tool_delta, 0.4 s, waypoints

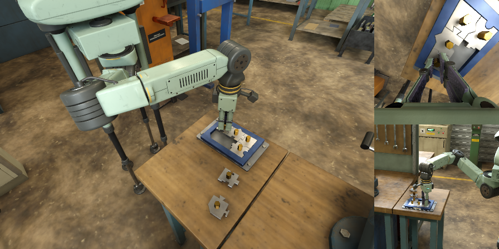R 100 483 463, 0 100 0, -24 0 -97, 12. Base. Camera 523, -5 72 69, 100 7 0

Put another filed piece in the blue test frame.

R500500500500500500515 B500500500
